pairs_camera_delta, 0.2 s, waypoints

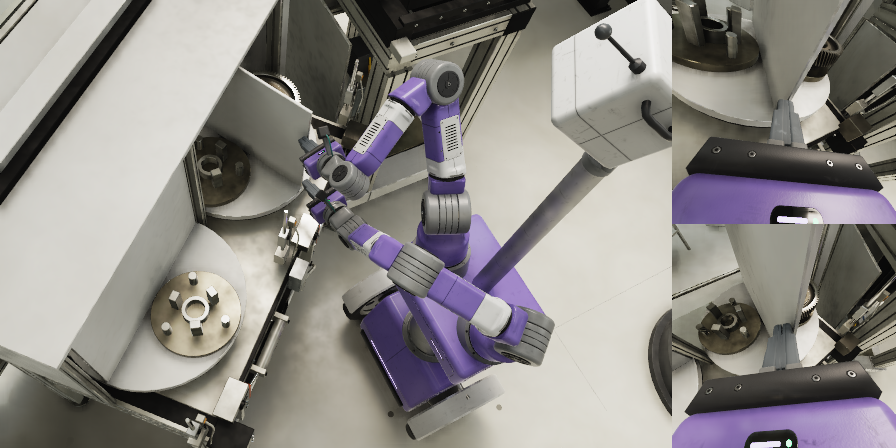R -77 -201 1512, -48 -47 74, 81 -55 18, 0. L -78 -106 1668, -56 -58 59, 80 -56 21, 0. Camera 2221, 12 -44 -89

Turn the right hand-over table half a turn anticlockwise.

R: position x=+2 y=-2 z=+1 grip=+5 | L: position x=-26 y=-22 z=+9 rotation rx=+0.1 ry=+0.0 rz=-0.3
